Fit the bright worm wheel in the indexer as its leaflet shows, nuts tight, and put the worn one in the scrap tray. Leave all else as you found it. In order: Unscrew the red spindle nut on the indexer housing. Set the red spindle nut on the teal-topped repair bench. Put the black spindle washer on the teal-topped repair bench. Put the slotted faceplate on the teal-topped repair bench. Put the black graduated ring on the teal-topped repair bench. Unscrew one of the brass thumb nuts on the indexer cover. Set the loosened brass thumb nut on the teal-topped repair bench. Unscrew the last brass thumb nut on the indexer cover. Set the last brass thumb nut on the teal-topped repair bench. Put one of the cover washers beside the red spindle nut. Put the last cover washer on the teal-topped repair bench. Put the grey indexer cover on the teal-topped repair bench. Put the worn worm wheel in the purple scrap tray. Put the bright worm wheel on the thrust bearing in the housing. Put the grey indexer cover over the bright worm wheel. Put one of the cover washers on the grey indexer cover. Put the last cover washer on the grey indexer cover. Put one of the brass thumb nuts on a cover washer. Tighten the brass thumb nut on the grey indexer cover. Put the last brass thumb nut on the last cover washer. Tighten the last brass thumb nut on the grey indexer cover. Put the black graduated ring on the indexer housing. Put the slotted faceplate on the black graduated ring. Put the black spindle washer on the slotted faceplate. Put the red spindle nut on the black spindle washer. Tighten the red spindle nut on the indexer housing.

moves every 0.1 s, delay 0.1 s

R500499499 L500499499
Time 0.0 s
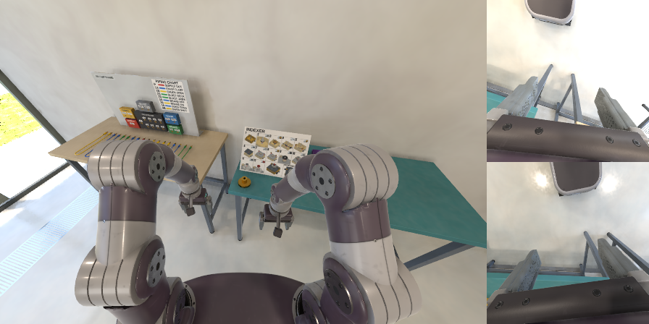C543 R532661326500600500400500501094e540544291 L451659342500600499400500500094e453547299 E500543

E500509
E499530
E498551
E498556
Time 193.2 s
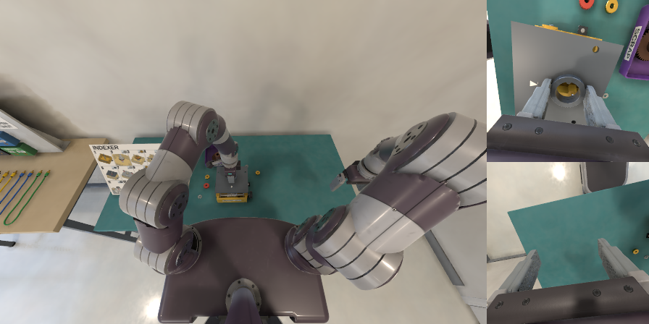C557 R598644314500600500400500500094e562539278 L484681346500600500497500600054e474561315 E500557

L499519499
L499516499
L499511498
L499506498
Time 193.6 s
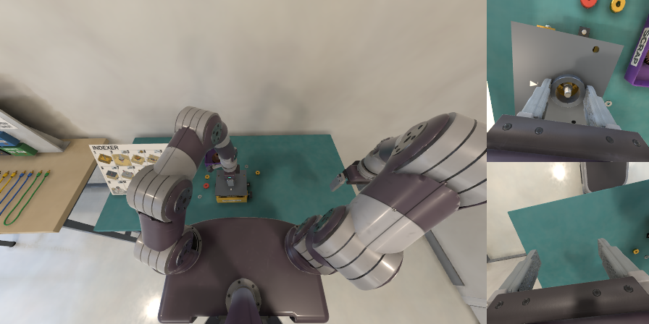C557 R598644314500600500400500500094e562539278 L483690346499600500497500600054e474568319 E500557

hold
L499499499
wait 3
L499499499
L499501499500499500500
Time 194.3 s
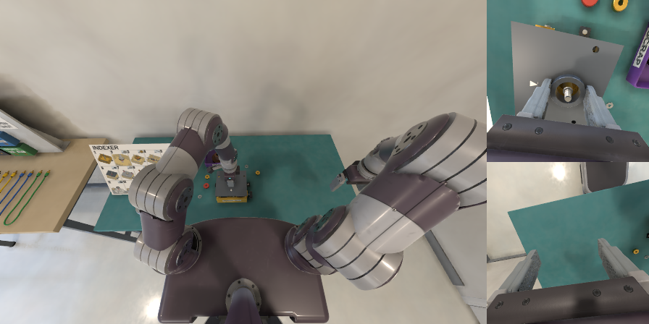C557 R598644314500600500400500500094e562539278 L483691346499600500497500600054e475570320 E500557

L499502499
L499501499
L499500499
L499501499
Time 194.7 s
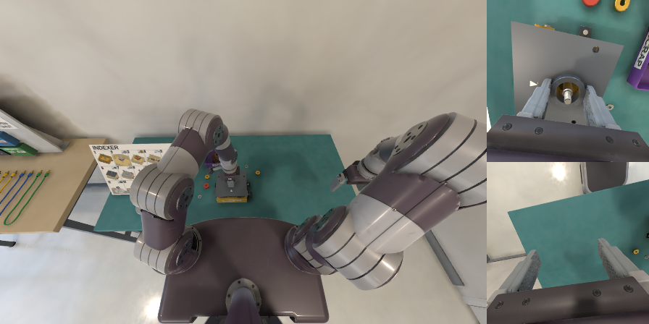C557 R598644314500600500400500500094e562539278 L483693346499600500496500600054e475571321 E500557

L499502499
L500503499
L500503499
L499503499
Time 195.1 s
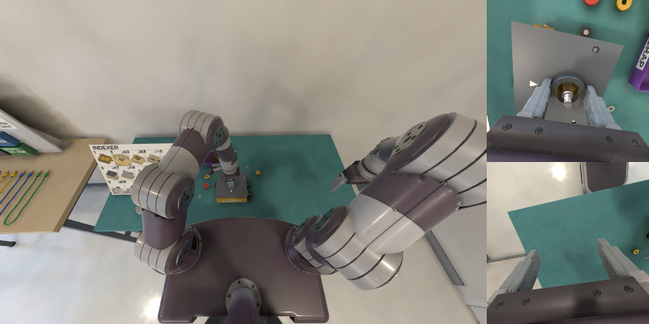C557 R598644314500600500400500500094e562539278 L483695346499600500496500600054e475573322 E500557

L499502499
L499501498
L499501498
L499502499
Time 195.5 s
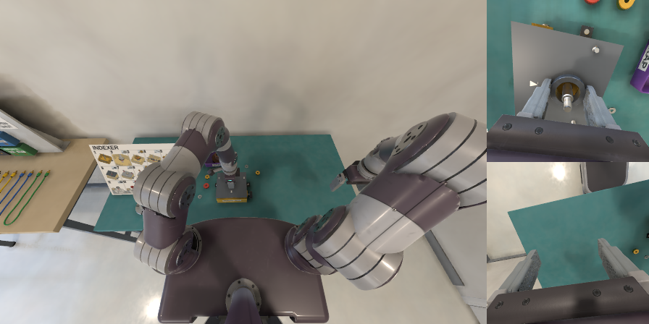C557 R598644314500600500400500500094e562539278 L483697346499600500496500600054e475574322 E500557

L499503499
L500502499
L500501499
L499502499
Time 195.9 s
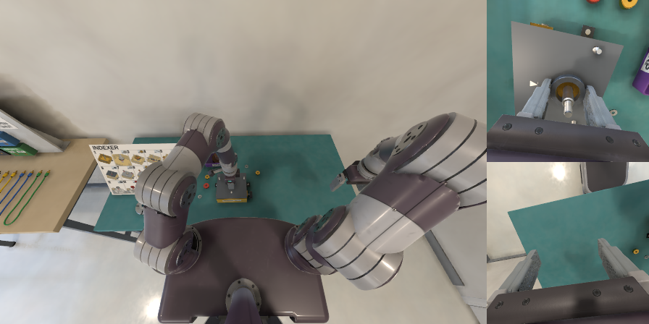C557 R598644314500600500400500500094e562539278 L483698346499600500496500600054e476576323 E500557

L499501499
L499501499
L499501499
L499501499
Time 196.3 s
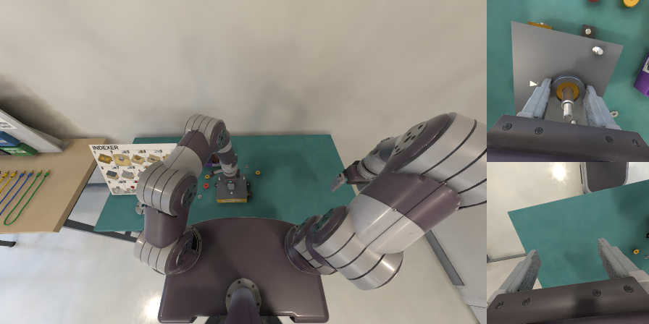C557 R598644314500600500400500500094e562539278 L483700346499600500496500600054e476577323 E500557

L499501499
L499501499
L499500499
hold
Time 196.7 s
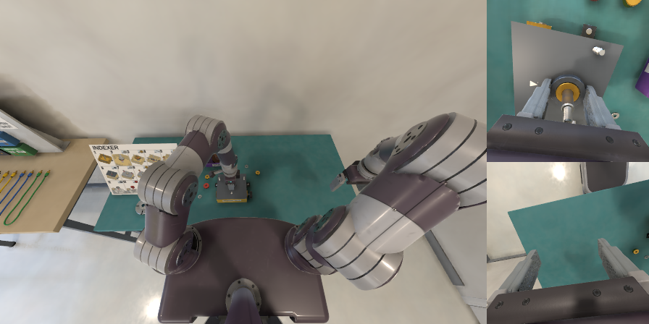C557 R598644314500600500400500500094e562539278 L483701346499600500496500600054e476578324 E500557

hold
L499501499500500500514
L499501499500500500512
hold
hold
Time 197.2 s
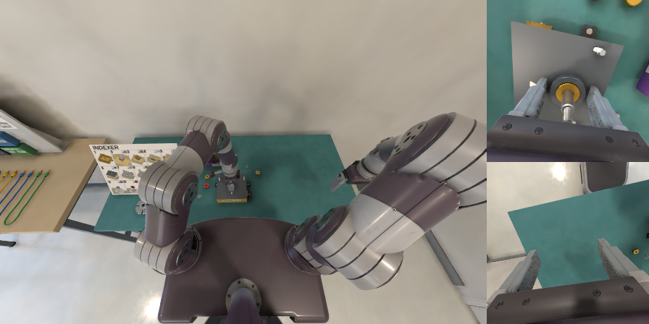C557 R598644314500600500400500500094e562539278 L483702347499600499496501600067e476579325 E500557

L499498499
L499496499
L500491499
L500486499
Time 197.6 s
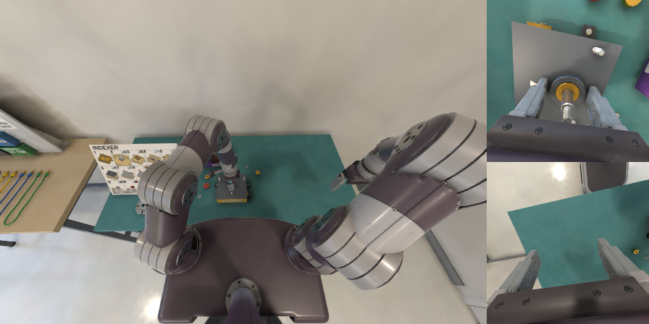C557 R598644314500600500400500500094e562539278 L483701346499600499496501600066e476578324 E500557

L499481499
L499477498
L499472499
L499469499
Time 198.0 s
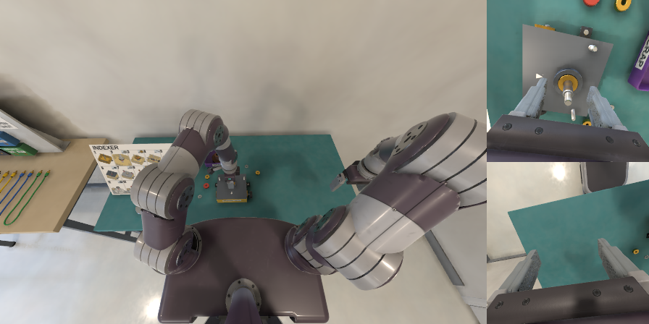C557 R598644314500600500400500500094e562539278 L483692346499600500496500600066e475572321 E500557

L503471505500493500500
L509477517500482500500
L516487528500473500470
L520500536500471499500
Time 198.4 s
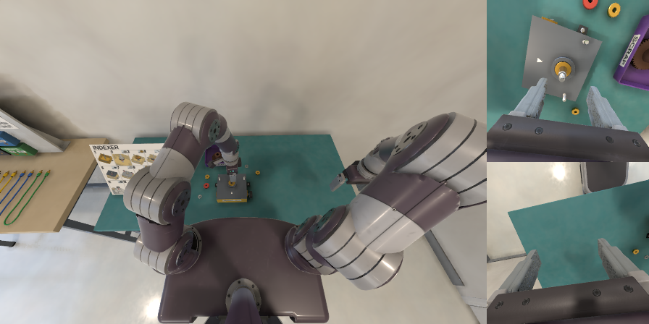C557 R598644314500600500400500500094e562539278 L486681352499600500478500598063e474564318 E500557

L521511539500471499500
L521518539500470500500
L520523536500470500500
L519527533501470499500
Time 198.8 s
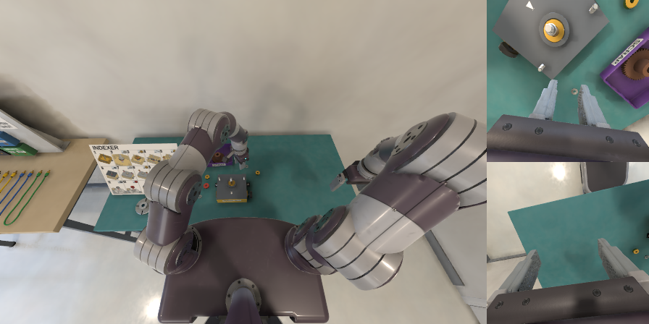C557 R598644314500600500400500500094e562539278 L494685366499600499442500582036e478574325 E500557

L516531529502471499500
L514534525501471499500
L510534519501471499500
L506532512502470499500
